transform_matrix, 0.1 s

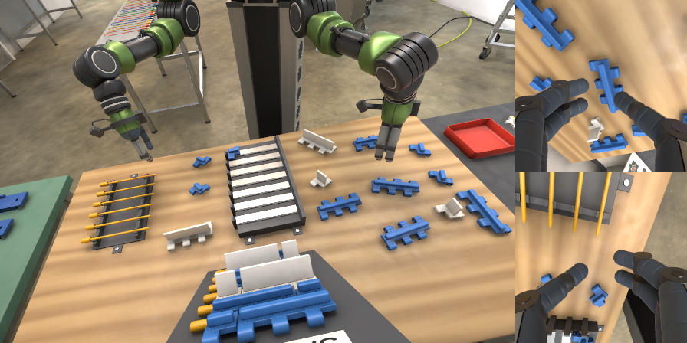R 458 -182 122, -6 -7 -100, -68 -73 9, 27, tips 0 -22 145, 12 21 146, -12 21 146. L 287 446 120, 23 10 -97, -96 21 -20, 26, tips 0 22 145, 12 -21 147, -12 -21 147. Base. Camera 778 328 576, -57 -29 -77, -35 93 -10
right matrix: 0.735 -0.676 -0.059 0.458 -0.679 -0.732 -0.067 -0.182 0.002 0.089 -0.996 0.122; gripper: 0.027; thumb: 0.000 -0.022 0.145; index: 0.012 0.021 0.146; middle: -0.012 0.021 0.146
left matrix: -0.184 -0.956 0.227 0.287 -0.972 0.212 0.104 0.446 -0.148 -0.202 -0.968 0.120; gripper: 0.026; thumb: 0.000 0.022 0.145; index: 0.012 -0.021 0.147; middle: -0.012 -0.021 0.147
base: 0.000 0.000 0.000

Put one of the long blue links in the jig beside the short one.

right gripper: 0.026
left matrix: -0.068 -0.980 0.185 0.255 -0.991 0.089 0.104 0.441 -0.118 -0.177 -0.977 0.108; thumb: 0.000 0.023 0.145
